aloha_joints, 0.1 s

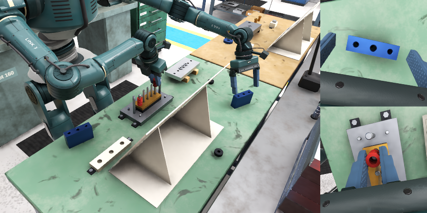R joints 63 3 -81 93 -116 79 -4, 370 136 105, 1 32 -95, 100 -1 1, 19. L joints 64 37 -57 47 -107 64 -21, 663 364 88, 38 -16 -91, -40 -92 0, 110. Torso joints 480. Base. Camera 858 -525 644, -44 64 -63, 80 60 5
[1.115, 0.648, -1.002, 0.817, -1.873, 1.124, -0.374, 1.00, 1.106, 0.058, -1.414, 1.628, -2.018, 1.383, -0.063, 0.17, 0.480, 0.000, 0.000, 0.000]

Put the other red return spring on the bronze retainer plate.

[1.116, 0.647, -1.002, 0.815, -1.873, 1.124, -0.375, 1.00, 1.104, 0.057, -1.414, 1.625, -2.019, 1.379, -0.065, 0.07, 0.480, 0.000, 0.000, 0.000]
